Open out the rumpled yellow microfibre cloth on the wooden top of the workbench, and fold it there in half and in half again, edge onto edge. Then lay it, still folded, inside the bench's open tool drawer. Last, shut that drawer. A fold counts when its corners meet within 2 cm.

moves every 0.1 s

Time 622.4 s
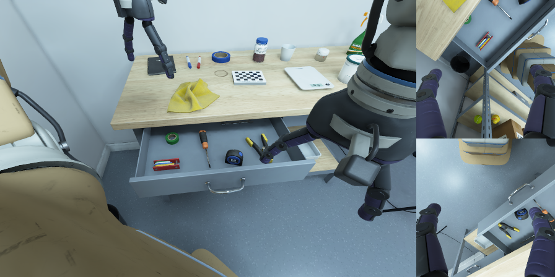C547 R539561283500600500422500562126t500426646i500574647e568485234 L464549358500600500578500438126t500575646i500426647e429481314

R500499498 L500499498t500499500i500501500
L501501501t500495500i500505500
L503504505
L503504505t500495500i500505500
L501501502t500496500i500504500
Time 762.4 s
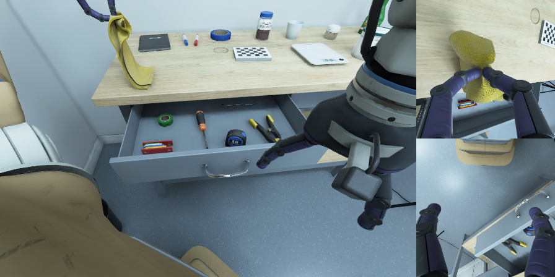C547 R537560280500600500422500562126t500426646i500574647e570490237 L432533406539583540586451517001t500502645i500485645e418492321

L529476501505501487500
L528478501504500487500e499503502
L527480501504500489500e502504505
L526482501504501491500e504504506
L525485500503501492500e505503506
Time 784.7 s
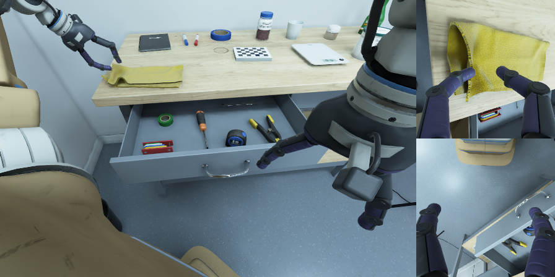C547 R537560280500600500422500562126t500426646i500574647e571490237 L418569403539584538587453514030t500524646i500477647e420502330

L531480480506499514500e574458491
L534482478507499515500e579470487
L533484479506499515500e575483484
L533485480505499515500e573491479
L533484480505499515500e570497474
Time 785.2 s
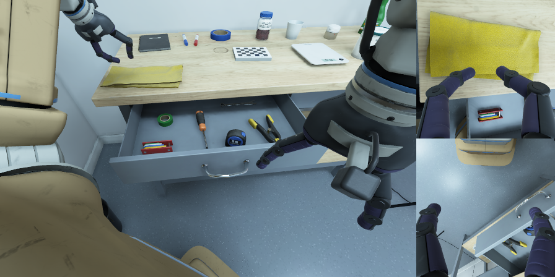C547 R537560280500600499422500562126t500426646i500574647e570490237 L434560393514586549597477511030t500523646i500477647e461486321

L532485480505500515500e563503471
L531485481505500514500
L526487485504499511500
L520490488503499508500
L510495493502500505500
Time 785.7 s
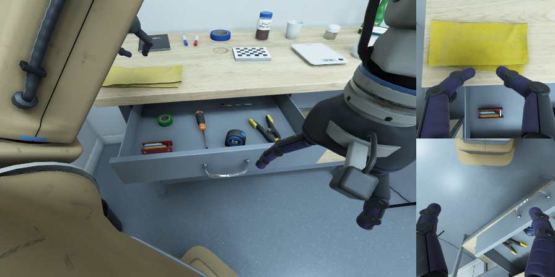C547 R536561280500600499422500562126t500426646i500574647e569490237 L448553385495582557599499511030t500523646i500477647e488490305

hold
hold
hold
L501498498
L506501501498500500500t500497499i500504499
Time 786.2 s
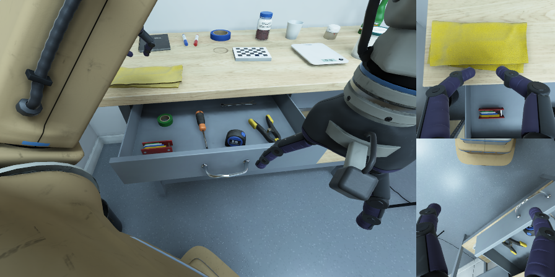C547 R536561280500600500422500562126t500426646i500574647e569490237 L449553385493581558599500511030t500523646i500477647e490490304

L514506508495500502500t500489497i500516495
L522513515492499503500t500496499i500507498
L528517520490499504500t500489496i500516494
L533520523489499505500t500504502i500493503
L534522523488499505500
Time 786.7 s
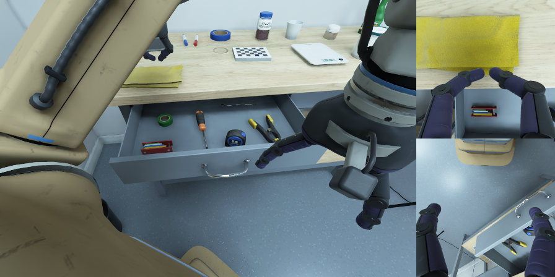C547 R536561280500600500422500562126t500426646i500574647e569490237 L461562394487589544599509512006t500514643i500491643e491498311

L532524522489499504500
L526527518491499503500
L519529512494500502500
L511529506497501501500
L506525502
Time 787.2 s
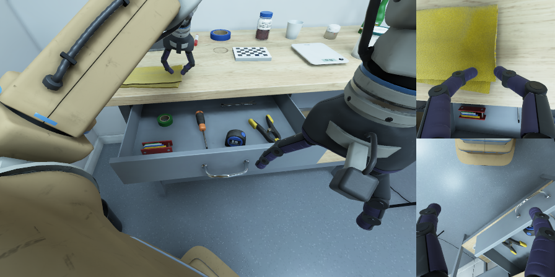C547 R536561280500600500422500562126t500426646i500574647e569490237 L473578402480594529598517511023t500520646i500480647e486508324

L502516500
L500508498
hold
Lt500502501
L499502498499500500500
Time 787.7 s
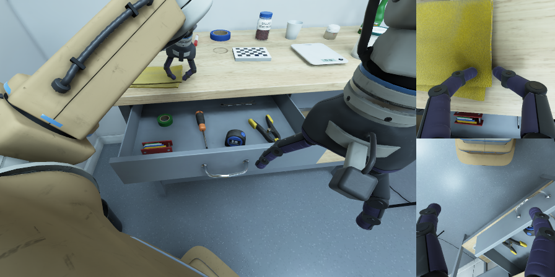C547 R536561280500600500422500562126t500426646i500574647e569490237 L474582403481594530598516511022t500519645i500480647e487510325

Lt500503501
hold
Lt500497501i500505500
L499500498
Lt500497501i500506500
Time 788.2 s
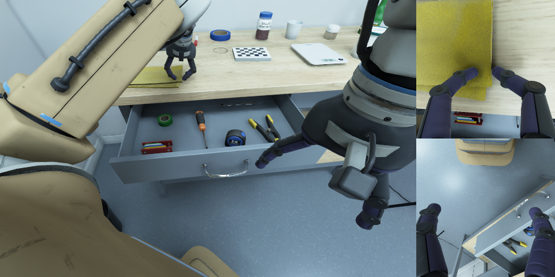C547 R536561280500600500422500562126t500426646i500574647e569490237 L474582403482594529598516511018t500517646i500482647e486510326

L498500498t500496500i500506499
Lt500496500i500506499
Lt500496500i500506499
Lt500496500i500505500
Lt500496500i500505500
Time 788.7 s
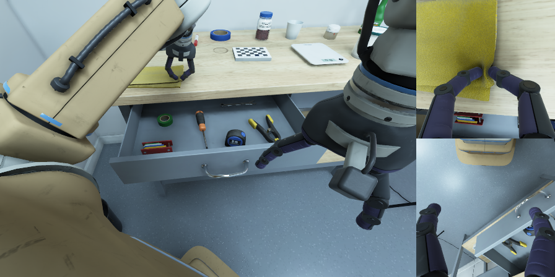C547 R536561280500600500422500562126t500426646i500574647e569490237 L474582403481594529598516511006t500511646i500488647e486510326

Lt500496500i500505500
Lt500496500i500506499
Lt500495500i500502499
Lt500494500
L500500498t500494499
Lt500494497i500510496
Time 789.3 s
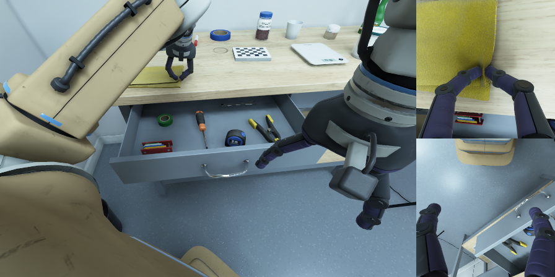C547 R536561280500600500422500562126t500426646i500574647e569490237 L474582403481594529598516511002t500506647i500487648e486510326

Lt500485492i500526488
Lt500477485i500537477
Lt500474483i500540474
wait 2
L497490497
L494481496
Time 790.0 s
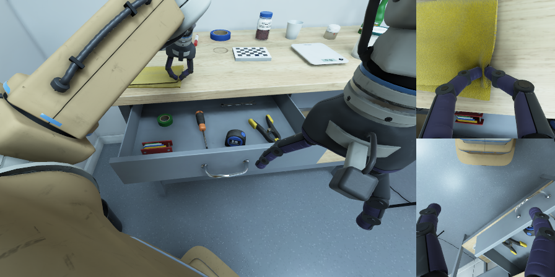C547 R536561280500600500422500562126t500426646i500574647e569490237 L473581402481594529598517511000t500505646i500489647e486510325

L492477495t500477486i500537478
L492479492500501500500t500482490i500529485
L491480489500502500500t500488494i500521491
L491481487499503500500
L490484485499504500500
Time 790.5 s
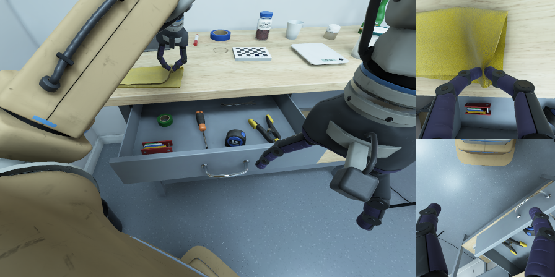C547 R536561280500600500422500562126t500426646i500574647e569490237 L469571399482594529598516509001t500506646i500489647e485503322

L490486484499505500500
L491488485499505501500
L493490488499503501500
L496493492
L498497496500501500500
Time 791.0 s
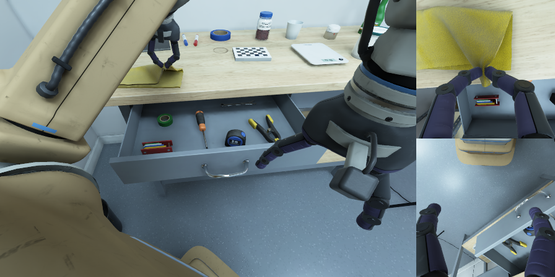C547 R536561280500600500422500562126t500426646i500574647e569490237 L465565393484594529599517501001t500506646i500489647e487500317

L500499498
hold
hold
L493487499499499497500
L486476500499499494500
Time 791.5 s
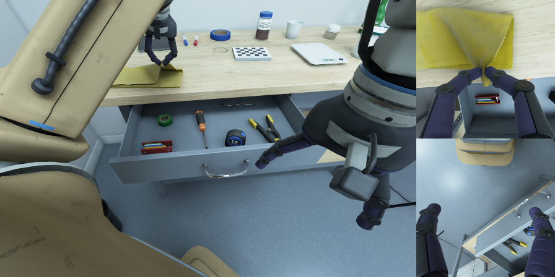C547 R536561280500600500422500562126t500426646i500574647e569490237 L463562393487595528599514501001t500506646i500489647e485498318

L483471500500500493500
L483470500499500493500
L485471497499500493500e463479502
L488474492499501494500e468480496
L498484485498501496500e486487492
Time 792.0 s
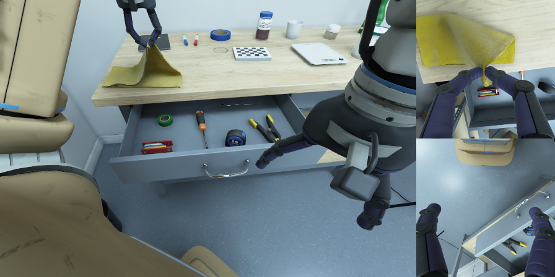C547 R537560280500600500422500562126t500426646i500574647e570490237 L456548391499596527600501500001t500506646i500489647e469487318

L507495480498501498500e502491489
L511501479498501499500e510494487
L511503479498502500500e511497489
L509503482498502500500
L508503484498501500500
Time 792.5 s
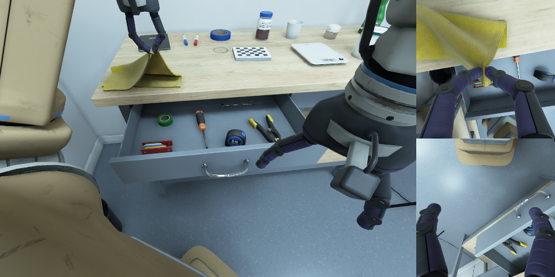C547 R536560280500600500422500562126t500426646i500574647e569490237 L461549382500597523600500498001t500506646i500489647e473484311

L505501489
hold
hold
hold
hold
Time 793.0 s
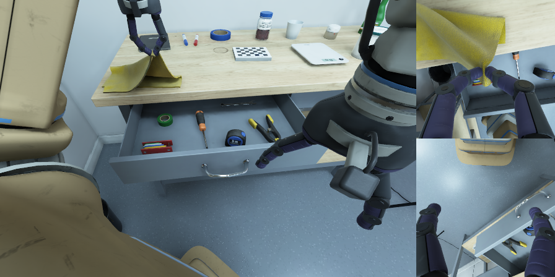C547 R536560280500600500422500562126t500426646i500574647e569490237 L462550380500597522600500497001t500506646i500489647e475484309

hold
hold
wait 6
L499499510
L497501521501500500500
L496502527
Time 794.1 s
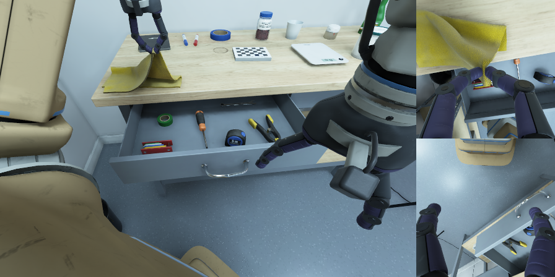C547 R536560280500600500422500562126t500426646i500574647e569490237 L461551386500597523600500498001t500506646i500489647e472485313

L497502527502499500500t500484492i500525488
L498503527t500485492i500523489
L499505526503499500500t500483491i500526487
L501508525503499501500t500480489i500530484
L504510521503499502500t500478487i500533481
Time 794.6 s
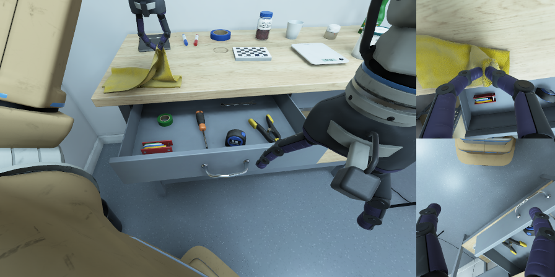C547 R537560280500600500422500562126t500426646i500574647e570490237 L461555402498597525600502500000t500506646i500489647e463491325

L507513518503500503500t500476485i500536478
L509514514503500504500t500474483i500539474
L509513511503499504500t500476486i500536478
L508512508503499503500t500482490i500528485
L505507504502500502500t500487494i500521491
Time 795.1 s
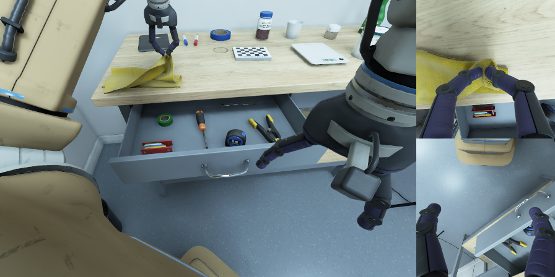C547 R537560280500600500422500562126t500426646i500574647e569490237 L464562409492595529600508501000t500506646i500489647e466499330

hold
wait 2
Li500521490
hold
L496493499500499499500
L489484500500498498500
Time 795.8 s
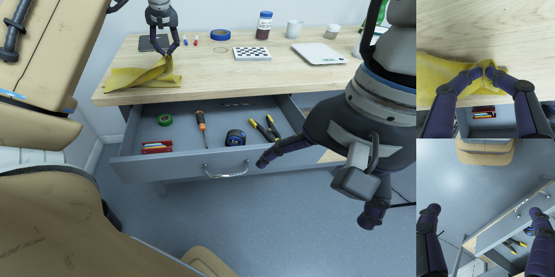C547 R536560280500600500422500562126t500426646i500574647e569490237 L464562410492595529600508501001t500506647i500489647e465499330

L483477501500497497500
L481474502500496497500
L481474503500495496500
L481475504500495496500
L485484508501496497500t500484492i500525488
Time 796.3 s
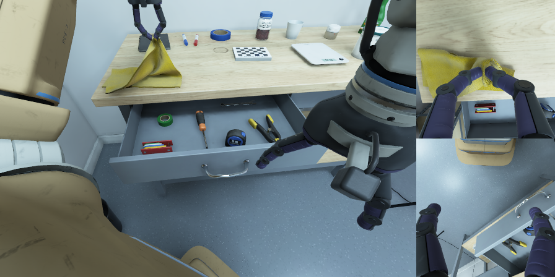C547 R537560280500600500422500562126t500426646i500574647e570490237 L454549412496596529600502509001t500507647i500489647e449498333

L491498513503495499500t500481490i500528485
L496509516504496500500t500479488i500531482
L500514517504497501500t500481490i500528485
L501516516505497501500t500483490i500526486
L501517515505497501500t500482490i500528485
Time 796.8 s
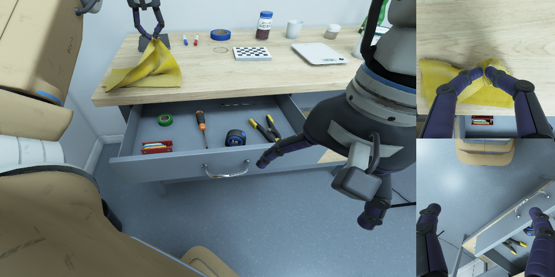C547 R537560280500600500422500562126t500426646i500574647e570490237 L452554422494594534599500516000t500506646i500489647e447506338

L501514513505497501500t500479488i500531482
L501512511504498500500t500480489i500530483
L501508507503499500500t500483491i500526486
L500503502502499500500t500487493i500520490
hold
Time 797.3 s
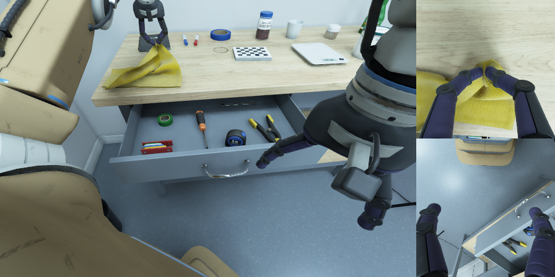C547 R537560280500600500422500562126t500426646i500574647e570490237 L452560428492592538598500520001t500507646i500489647e448512340

hold
hold
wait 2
L500499496
hold
L500498496
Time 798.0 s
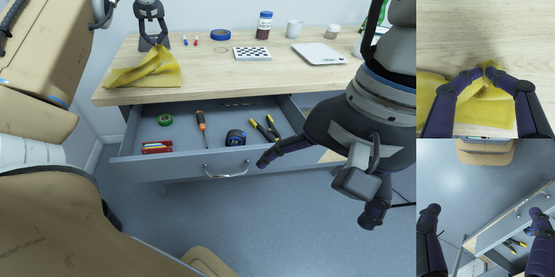C547 R537560280500600500422500562126t500426646i500574647e570490237 L452560428492592538598500520001t500507646i500490647e449512340

hold
hold
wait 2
L505500501503503500500
L511501506505506501500
L514501509506507501500
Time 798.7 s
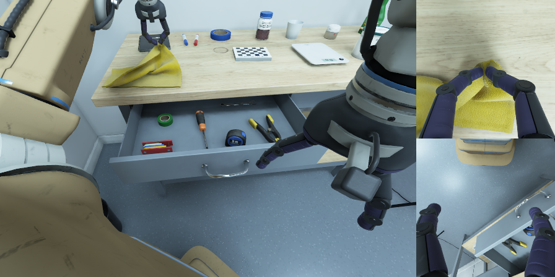C547 R537560280500600500422500562126t500426646i500574647e570490237 L455561430494591542599500516001t500507646i500490647e450512340

L515501510507508500500
L514502510508508500500
L515501511508509500500
L515501510507509500500
L512501509507507500500
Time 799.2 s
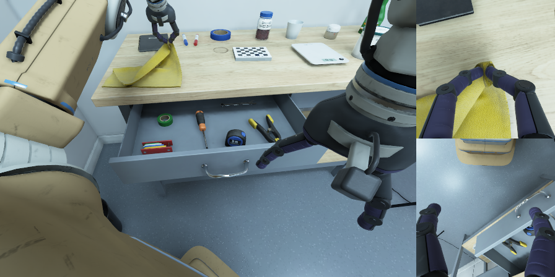C547 R537560280500600500422500562126t500426646i500574647e570490237 L462562437500585553600499501001t500507646i500490647e452516342

L510501506506505501500
L507500503504504500500
L503499500
L500499498501501500500
L500498497
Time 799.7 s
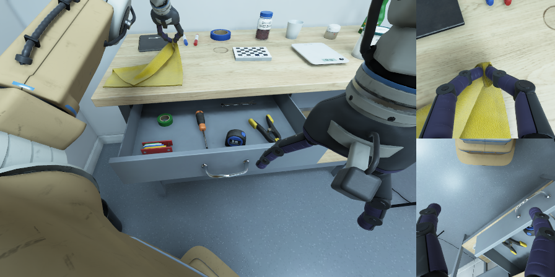C547 R537560280500600500422500562126t500426646i500574647e570490237 L466563441504581558600500494001t500507646i500490647e453518342

hold
hold
hold
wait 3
L502507494499500500500
L503515492497500500500
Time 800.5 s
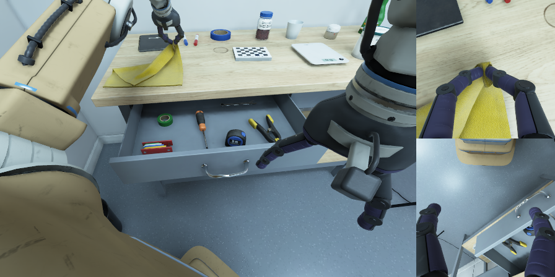C547 R537560280500600500422500562126t500426646i500574647e570490237 L467565440504582558600500494001t500507646i500490647e453518342

L505517490495500500500
L505516487494499500500
L505511482492499501500
L505505477490499502500
L505500474489499502500
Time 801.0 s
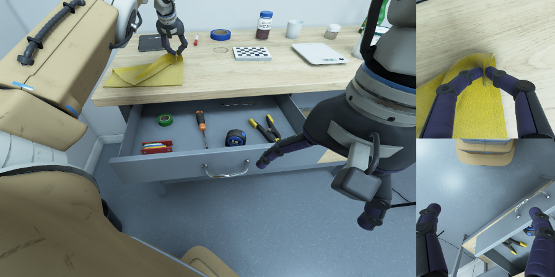C547 R537560280500600500422500562126t500426646i500574647e570490237 L469572432501589545600501495001t500507646i500490647e455520342

L506498473489498503500
L505498473490498503500t500484492i500524488
L505499473492499503500t500481490i500527485
L504501473494499504500t500484492i500524488
L504501474495498504500t500481490i500527485
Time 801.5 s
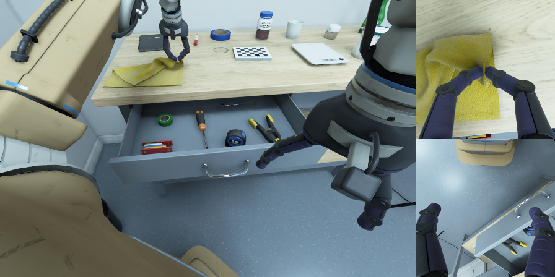C547 R537560280500600500422500562126t500426646i500574647e570490237 L472573420494595531600507498000t500507646i500490647e460514340

L504502474496498504500t500479488i500531482
L504502475498499504500t500477486i500534479
L504503475499499504500t500479488i500531482
L503503477500499504500t500477487i500534480
L502502479501499504500t500475485i500537477
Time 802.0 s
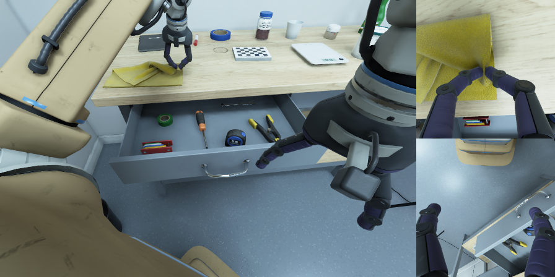C547 R536560280500600499422500562126t500426646i500574647e569490237 L473575408487595530599513500000t500506646i500490647e475507331

L502502481500499504500t500473484i500538475
L501501488t500476486i500536478
Lt500481490i500528485
L500499498t500487494i500520491
hold
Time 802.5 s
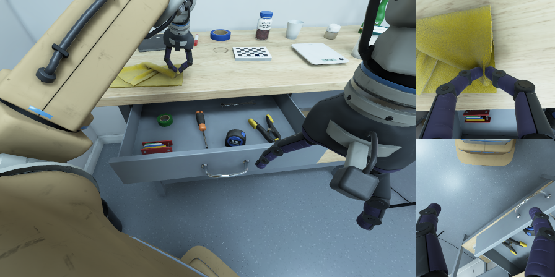C547 R536560280500600500422500562126t500426646i500574647e569490237 L474576405484594529599516501001t500507646i500489647e481506327

hold
hold
L500497499
hold
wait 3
L501502494501499500500
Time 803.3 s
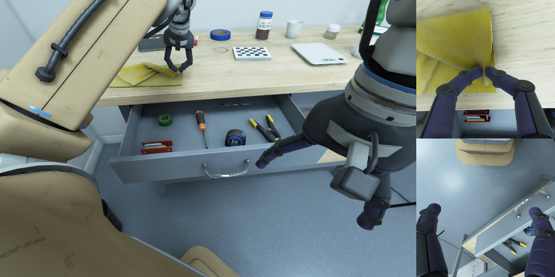C547 R536560280500600500422500562126t500426646i500574647e569490237 L474575405484594529599516501001t500507646i500489647e481506327

L502506490
L504508488501499501500
L503508488500498501500
L502507489500498500500
L501505490
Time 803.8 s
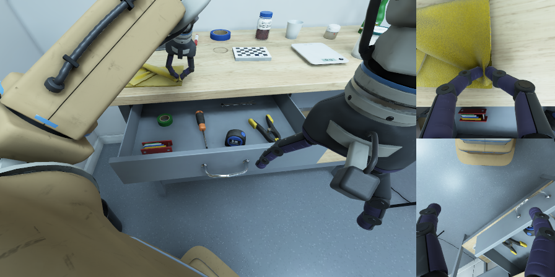C547 R536560280500600500422500562126t500426646i500574647e569490237 L475580400483594530599517504001t500507646i500489647e488508323

L501502493500499500500
hold
hold
hold
Lt500489494i500518491
Lt500499498i500507496
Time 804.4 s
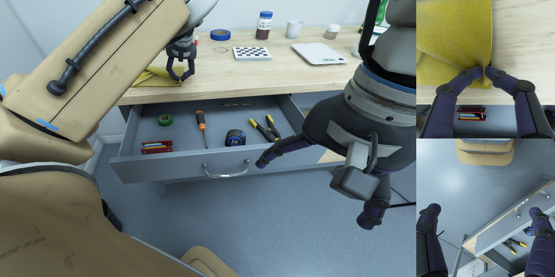C547 R536560280500600500422500562126t500426646i500574647e569490237 L475581399483594529599517504001t500507646i500489647e489508322

Lt500511500i500494499
Lt500514500i500490500
Lt500514500i500488500
Lt500507500i500493500
L500498498t500502500i500497500
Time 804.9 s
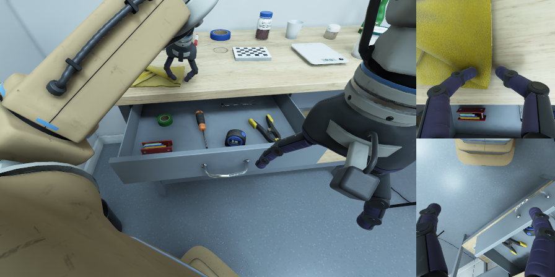C547 R536560280500600500422500562126t500426646i500574647e569490237 L475581399483594529599517504027t500522646i500479646e489508322

hold
L500492498t500499500
L500482497
L495475497501499499500
L487473497502497498500
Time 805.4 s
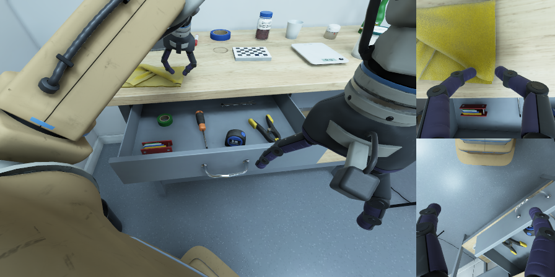C547 R536560280500600500422500562126t500426646i500574647e569490237 L474573399483594530599516506026t500522646i500479646e488505321

L477474498504495496500
L468476498505494494500
L464479498505493493500
L462479498506492492500
L463479498506492493500
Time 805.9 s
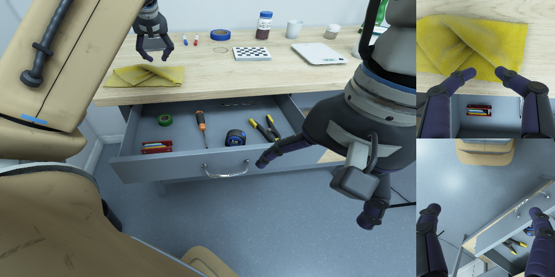C547 R536560280500600500422500562126t500426646i500574647e569490237 L456562399491592538598502519026t500522646i500479646e481496319

L463478498506492494500
L467481499505493494500
L473484499504494495500
L482489499503496497500
L492494498
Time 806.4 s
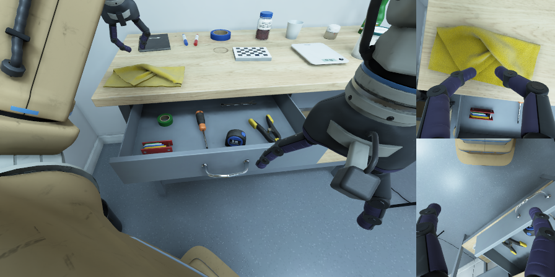C547 R537560280500600500422500562126t500426646i500574647e570490237 L442554399495590544595491529026t500522646i500479646e472490319

L499497498
hold
hold
L498501497500496499500t500498499i500503499
L497504496499491498500t500494498i500509497
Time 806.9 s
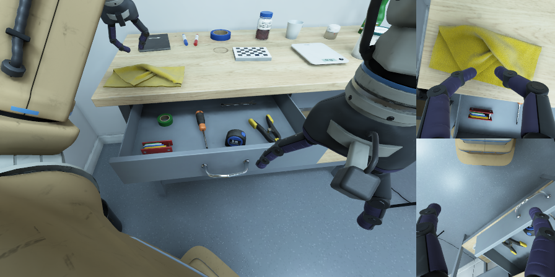C547 R537560280500600500422500562126t500426646i500574647e569490237 L441555399494590543594490533024t500520645i500480646e472490319

L496507495498488497500t500498499i500504499
L495509495498486496500t500494499i500509498e497501503
L493510495498484496500t500503502i500496502
L493510494498483496500i500495502
L494511494498484496500
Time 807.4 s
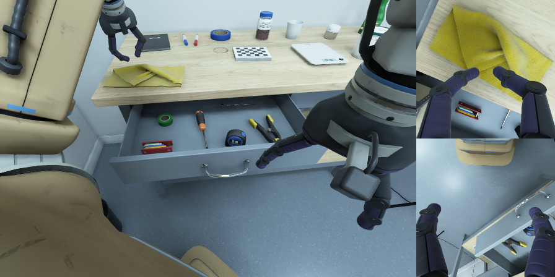C547 R537560280500600500422500562126t500426646i500574647e570490237 L438561397489592537580486559021t500520646i500482646e471491320

L494512494497484496500
L493513494497483496500
L493514494498483496500
L493518494498484496500
L494522494498485496500
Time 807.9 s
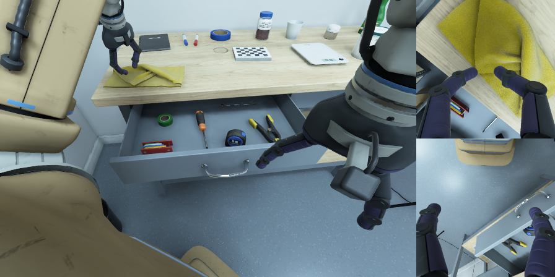C547 R537560280500600500422500562126t500426646i500574647e570490237 L434571394487595528556484581023t500520646i500481646e470493324

L495526495498488497500
L496528497499492498500
L498522498500496499500
L500513498
L500505497
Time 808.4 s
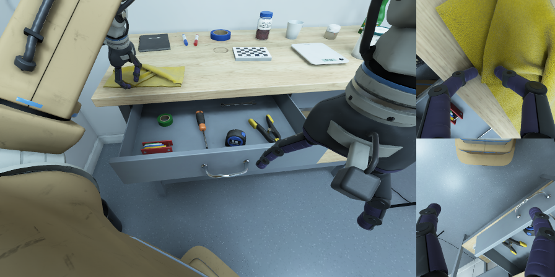C547 R537560280500600500422500562126t500426646i500574647e570490237 L433582393486596526547484587022t500521646i500482646e470499328

hold
L501501499500500500500i500497501
hold
Lt500494499i500502501
hold
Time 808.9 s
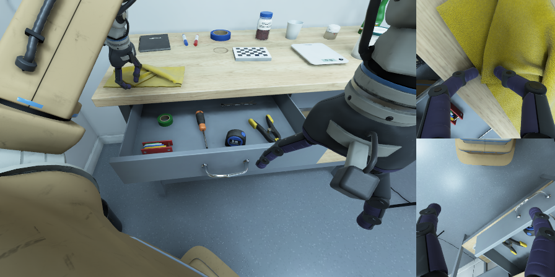C547 R537560280500600500422500562126t500426646i500574647e569490237 L433582393486596525547484587019t500519646i500483645e470499329

L501500499t500494500
L501499499t500495500i500503501
Lt500495500i500503501
L500500498t500494500i500503501
Lt500494500i500504501
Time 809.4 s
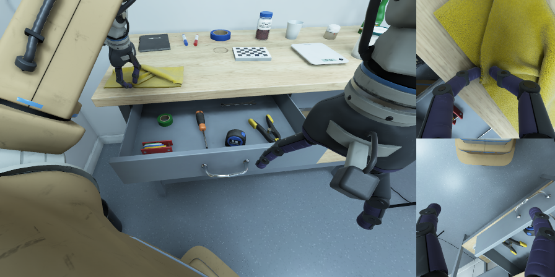C547 R537560280500600500422500562126t500426646i500574647e569490237 L433582393486596526547483587009t500512647i500487646e470499328

L500499498t500494499i500504500
Lt500496499i500505500
Lt500499499i500506499
Li500506500
Li500506500
Li500506500
Lt500499500i500507499
Lt500498499i500504498
Lt500488495i500518491
Lt500478489i500531481
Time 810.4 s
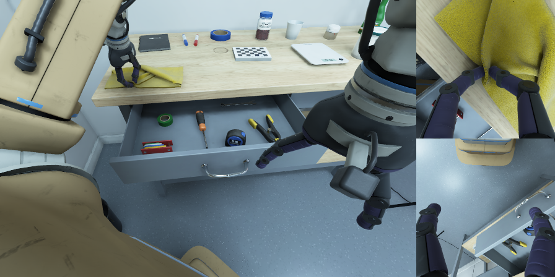C547 R537560280500600500422500562126t500426646i500574647e569490237 L433582393486596526547483587002t500511646i500493647e470499328

Lt500472484i500539472
L500499499
hold
Li500538473
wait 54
L497489500
L494481501
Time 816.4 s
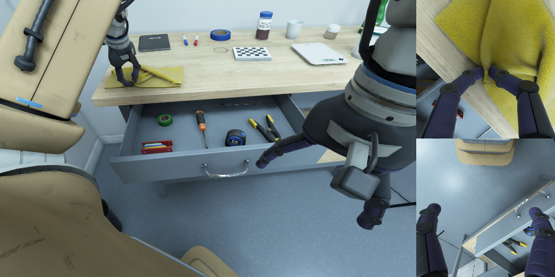C547 R537560280500600500422500562126t500426646i500574647e569490237 L432580393486596526547483587000t500511646i500494647e469498328

L493480501t500475486i500535476
L494482501t500481491i500528484
L497488500t500486494i500520490
hold
L500498499
